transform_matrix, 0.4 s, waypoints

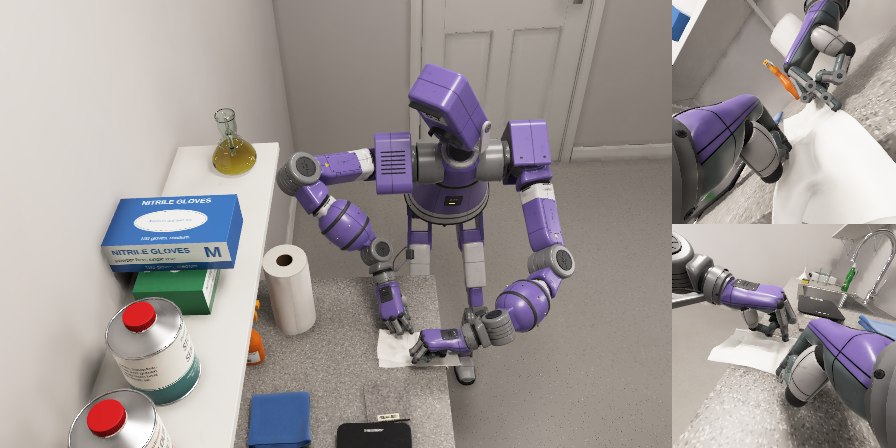R 502 -162 12, 23 40 -89, 97 -12 19, 0, tips 21 44 80, 18 47 124, 6 44 74, -10 41 67. L 596 -150 12, 19 -55 -81, 3 83 -56, 0, tips 21 -44 80, 17 -48 125, 6 -43 75, -10 -40 66. Camera 1507 -228 1342, -73 -7 -68, -3 100 -7
right matrix: 0.033 0.974 0.226 0.502 0.907 -0.124 0.403 -0.162 0.421 0.191 -0.887 0.012; gripper: 0.000; thumb: 0.021 0.044 0.080; index: 0.018 0.047 0.124; middle: 0.006 0.044 0.074; ring: -0.010 0.041 0.067
left matrix: -0.981 0.030 0.192 0.596 -0.083 0.828 -0.555 -0.150 -0.176 -0.560 -0.810 0.012; gripper: 0.000; thumb: 0.021 -0.044 0.080; index: 0.017 -0.048 0.125; middle: 0.006 -0.043 0.075; ring: -0.010 -0.040 0.066

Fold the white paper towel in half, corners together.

right matrix: 0.033 0.974 0.225 0.500 0.907 -0.124 0.403 -0.162 0.421 0.190 -0.887 0.011; index: 0.017 0.048 0.125; middle: 0.006 0.043 0.074; ring: -0.010 0.040 0.067
left matrix: -0.981 0.030 0.193 0.598 -0.084 0.828 -0.554 -0.150 -0.177 -0.559 -0.810 0.011; gripper: 0.001; index: 0.018 -0.045 0.123
